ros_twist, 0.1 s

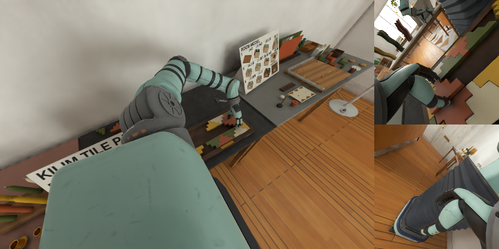R 253 -232 65, 0 0 -100, -98 22 0, 65, tips 13 1 105, 18 78 105, 3 78 105. L 429 354 44, 1 0 -100, -7 100 0, 47, tips 14 -8 105, 18 -67 106, 3 -68 105. Base. Head 66 54. Camera 51 68 635, 19 54 -82, 91 -41 -5

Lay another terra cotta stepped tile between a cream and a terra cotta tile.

right_twist: {linear: {x: 0.000, y: 0.000, z: 0.000}, angular: {x: 0.00, y: 0.00, z: 0.00}}
right_gripper: {position: 0.064}
right_thumb: {thumb_x: 0.000, thumb_y: 0.000, thumb_z: 0.000}
right_index: {index_x: 0.000, index_y: 0.000, index_z: 0.000}
right_middle: {middle_x: 0.000, middle_y: 0.000, middle_z: 0.000}
left_twist: {linear: {x: 0.006, y: -0.005, z: -0.006}, angular: {x: 0.00, y: 0.00, z: 0.00}}
left_gripper: {position: 0.032}
left_thumb: {thumb_x: 0.000, thumb_y: 0.000, thumb_z: 0.000}
left_index: {index_x: 0.000, index_y: 0.000, index_z: 0.000}
left_middle: {middle_x: 0.000, middle_y: 0.000, middle_z: 0.000}
cmd_vel: {linear: {x: 0.000, y: 0.000}, angular: {z: 0.00}}
head: {pan: 0.00, tilt: 0.00}
